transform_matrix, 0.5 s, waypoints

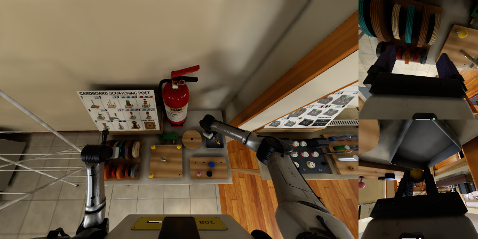R 396 -236 59, -35 -39 -85, 72 -69 2, 28. L 288 347 189, 14 1 -99, 1 -100 0, 94. Base. Head 0 69. Camera 216 0 873, 36 0 -93, 0 -100 0
right matrix: 0.598 0.723 -0.347 0.396 0.610 -0.691 -0.388 -0.236 -0.520 0.020 -0.854 0.059; gripper: 0.028
left matrix: 0.990 0.014 0.140 0.288 0.013 -1.000 0.006 0.347 0.140 -0.004 -0.990 0.189; gripper: 0.094
base: 0.000 0.000 0.000
head: 0.001 1.201

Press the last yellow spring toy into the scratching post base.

right matrix: 0.847 0.530 0.037 0.299 0.530 -0.841 -0.110 -0.181 -0.027 0.113 -0.993 0.108; gripper: 0.000
left matrix: 0.990 0.014 0.139 0.287 0.013 -1.000 0.007 0.347 0.139 -0.005 -0.990 0.189
